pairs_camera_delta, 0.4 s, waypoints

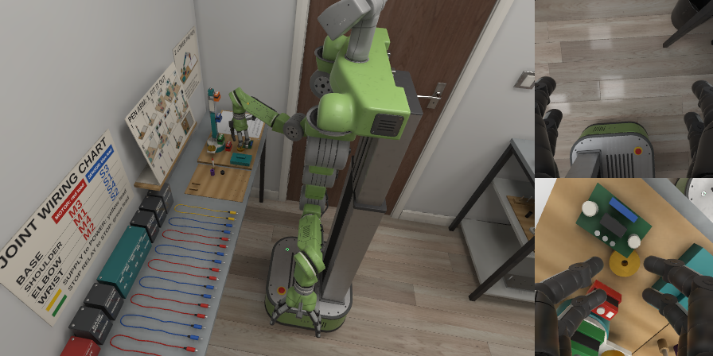R -141 -189 1632, -4 71 71, 47 64 -61, 38, tips 19 -27 147, 18 27 146, -18 27 147, -18 -27 146. L 92 471 1033, -12 90 42, -97 -20 15, 126, tips 18 74 147, 18 -74 147, -18 -74 147, -18 74 147. Base. Camera 1082, 4 -71 -71

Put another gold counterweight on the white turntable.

R: position x=+0 y=+3 z=+1 rotation rx=+0.1 ry=+0.2 rz=+0.2 grip=+1 thumb thumb_x=+0 thumb_y=+1 thumb_z=+0 index index_x=+0 index_y=-1 index_z=+0 middle middle_x=+0 middle_y=-1 middle_z=+0 ring ring_x=+0 ring_y=+0 ring_z=+0 | L: position x=+0 y=+0 z=+0 rotation rx=+0.0 ry=+0.5 rz=+0.3 | base forward=+0 left=+0 turn_left=+0.0
